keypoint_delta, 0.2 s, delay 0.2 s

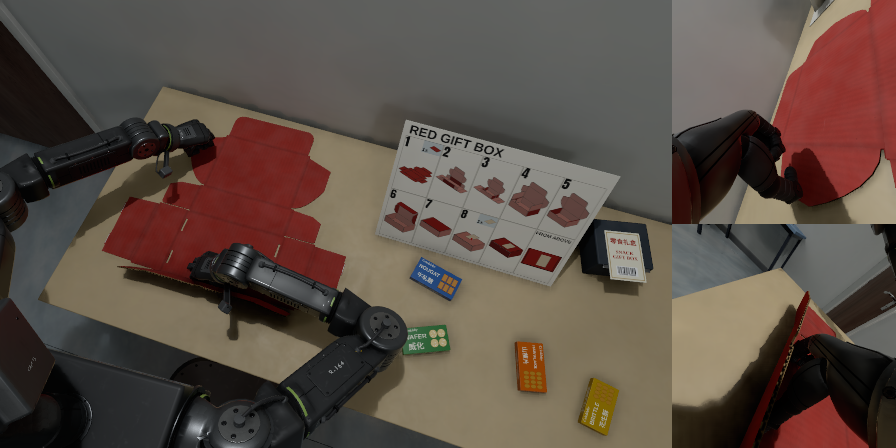R -278 1012 287, 1 100 -1, -95 1 32, 81, tips 13 -10 103, 18 89 104, 3 90 105, -10 90 102, -24 88 86. L -330 996 635, 4 97 25, -88 15 -46, 4, tips 13 -15 91, 16 -27 66, 5 -37 62, -8 -34 55, -18 -33 50. Base. Camera 1027, 0 92 39, 100 0 0

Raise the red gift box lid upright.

R497501490500499499500499499t500500500i500501500m501500500r500500500l500500499 L500500500504499502496500498t500499499i500500500m500500500r500500500l500500500 B500500500
